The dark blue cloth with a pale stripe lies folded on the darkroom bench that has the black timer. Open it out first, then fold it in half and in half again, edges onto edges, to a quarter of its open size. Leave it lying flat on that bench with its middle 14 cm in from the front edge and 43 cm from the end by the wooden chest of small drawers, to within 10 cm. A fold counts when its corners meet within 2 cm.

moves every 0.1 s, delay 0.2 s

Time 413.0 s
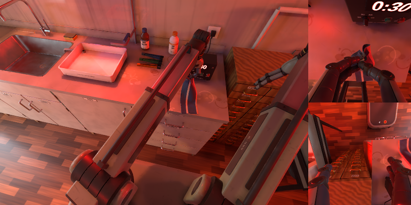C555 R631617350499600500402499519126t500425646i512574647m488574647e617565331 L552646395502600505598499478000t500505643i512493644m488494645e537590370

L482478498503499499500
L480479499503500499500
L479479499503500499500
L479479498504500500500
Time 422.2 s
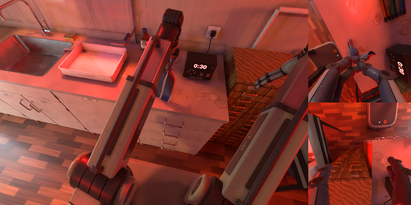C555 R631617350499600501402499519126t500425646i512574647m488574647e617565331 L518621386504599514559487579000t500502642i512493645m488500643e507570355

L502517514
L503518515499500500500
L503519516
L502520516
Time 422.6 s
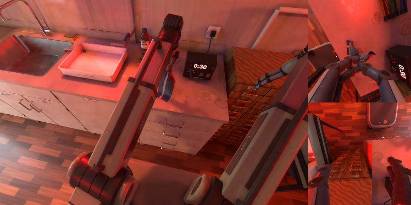C555 R631617350499600501402499519126t500425646i512574647m488574647e617565331 L519627390504599514560487579000t500502642i512493645m488500643e508575359

L501521518
L501521518499500500500
L502521519
L502521518
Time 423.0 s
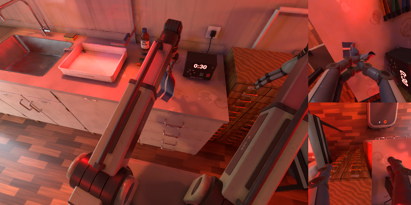C555 R631617350499600501402499519126t500425646i512574647m488574647e617565331 L520635396504599513560488579000t500502642i512493645m488500643e509581365

L502521518499500500500
L501520518
L500520518499499500500
L498520520
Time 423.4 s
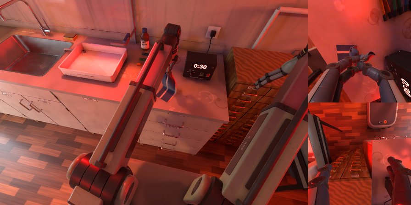C555 R631617350499600501402499519126t500425646i512574647m488574647e617565331 L521643403503599511560489579000t500502642i512493645m488500643e510587372

L496521522499498500500
L492521523
L489520523499498500500
L487519522499498500500
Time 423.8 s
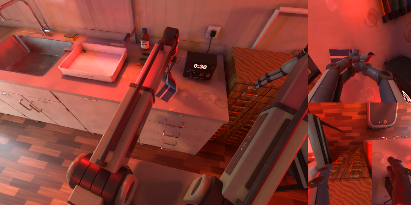C555 R631617350499600501402499519126t500425646i512574647m488574647e617565331 L520650410503599510559490580000t500502642i512493645m488500643e510593379

L486517519499498500500
L485515515499498500500
L484512511499498500500
L483511507499497501500
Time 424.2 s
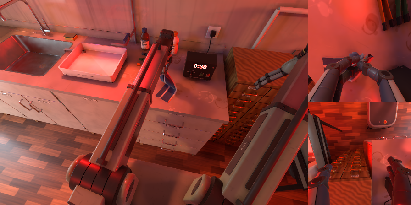C555 R631617350499600501402499519126t500425646i512574647m488574647e617565331 L516657418503600508557492582000t500502642i512493645m488500643e507599387

L482510505498496501500
L481509503498495501500
L480507502498495500500
L479506501498496500500
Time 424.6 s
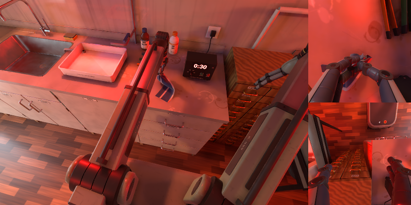C555 R631617350499600500402499519126t500425646i512574647m488574647e617565331 L510662420502600506554494584000t500502642i512493645m488500643e503603391

L479506500498496500500
L479506499498496501500
L479506499498496501500
L481505498498497500500
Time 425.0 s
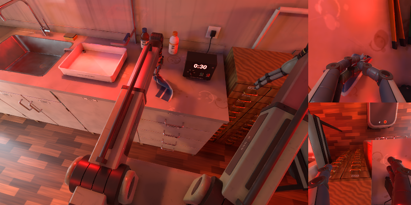C555 R631617350499600500402499519126t500425646i512574647m488574647e617565331 L502664420502600504549496587000t500502642i512493645m488500643e497605393

L481503498498497500500
L482502497
L484501497499498500500
L489500497499498500500
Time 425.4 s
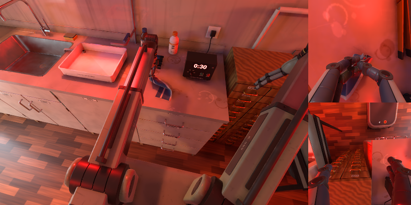C555 R631617350499600500402499519126t500425646i512574647m488574647e617565331 L495666420501600502545498589000t500502642i512493645m488500643e491607393

hold
hold
hold
hold
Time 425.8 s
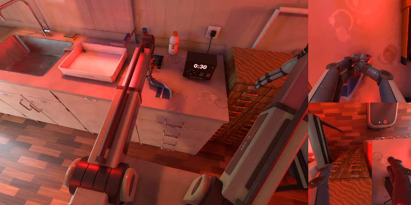C555 R630614353499600500402499521126t500425646i512574647m488574647e616562334 L492663423501600501544499590000t500502642i512493645m488500643e487604397

hold
L497495500
L494491501
L492488502500499500500
L491487502
L490486501500498500500
L488485501
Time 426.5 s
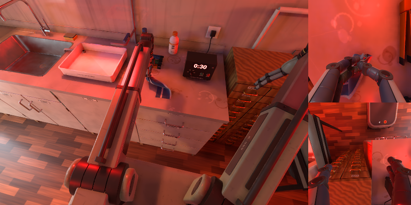C555 R631617350499600500402499519126t500425646i512574647m488574647e617565331 L490664419501600501543499590000t500502642i512493645m488500643e487605393

L487485501500498500500
L486486501500498500500
L485487500500498500500
L484487500500498500500
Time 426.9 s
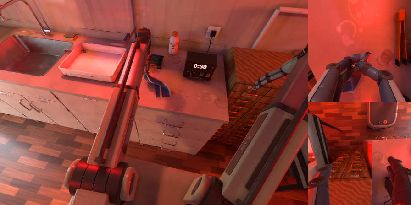C555 R631617350499600500402499519126t500425646i512574647m488574647e617565331 L486659419501600501542499591000t500502642i512493645m488500643e483601394

L483487500500498500500
L483488500500497500500
L482490499500497501500
L481492497500497501500
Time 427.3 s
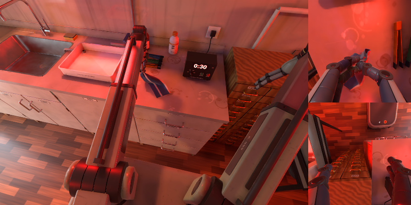C555 R631617350499600500402499519126t500425646i512574647m488574647e617565331 L481655420501600501539499592000t500502642i512493645m488500643e479597394

L479493494500496500500
L478494491500496500500
L478494489500496500500
L477495488500495500500
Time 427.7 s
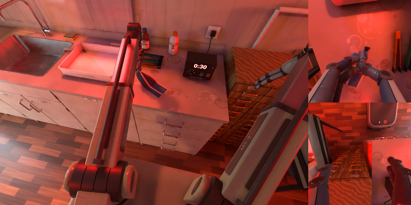C555 R631617350499600500402499519126t500425646i512574647m488574647e617565331 L474652419501600501536499593000t500502642i512493645m488500643e473595393

L477496487500495500500
L478497488500495500500
L480499489
L481500490500497500500
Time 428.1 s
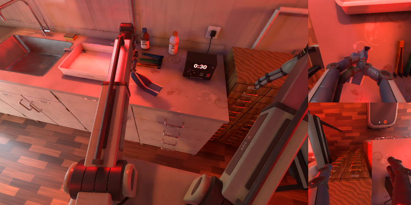C555 R630614353499600500402499521126t500425646i512574647m488574647e616562334 L466647419501600501531499595000t500502642i512493645m488500643e466590393

L483503490499497500500
L484506489499497500500
L486509490
L486511490500498500500
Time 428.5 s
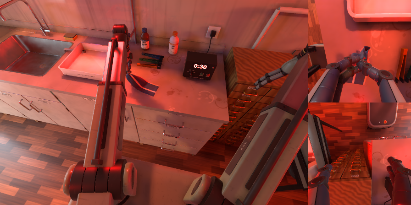C555 R630614353499600500402499521126t500425646i512574647m488574647e616562334 L459647415501600501527499596000t500502642i512493645m488500643e460590389

L488511490500498500500
L489511490500498500500
L490511491500498501500
L491511492
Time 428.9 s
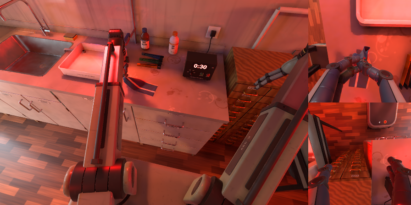C555 R630614353499600500402499521126t500425646i512574647m488574647e616562334 L454651412501600501525499597000t500502642i512493645m488500643e456594386

L492511493500498500500
L493509494
L496506496
hold
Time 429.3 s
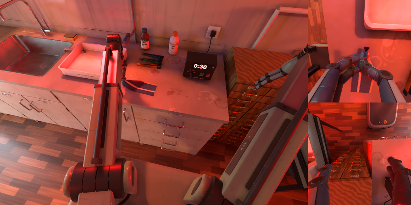C555 R630614353499600500402499521126t500425646i512574647m488574647e616562334 L451655409500600501523499597000t500502642i512493645m488500643e454597383

hold
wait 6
L500502500t500487493i500514494m500507496
L499505500t500490495i500511495m500505498
L498509500t500492496i500510496m500503498
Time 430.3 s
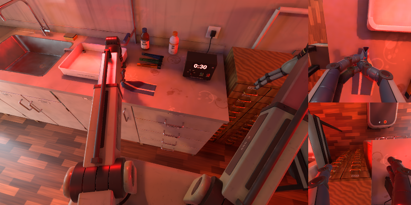C555 R630614353499600500402499521126t500425646i512574647m488574647e616562334 L450657408501600501522499598000t500502642i512493645m488500643e453599382

L497510500t500493497i500509497m500503499
L497512500t500494497i500508497m500503499
L497513500t500495498m500502499
L497514499i500507497
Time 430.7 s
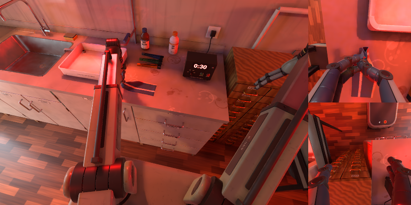C555 R630614353499600500402499521126t500425646i512574647m488574647e616562334 L449660408501600500522499598000t500503643i512493646m488499644e452601382

L497514499t500495498
L498513499m500502499
L498512500t500496498
L498511500
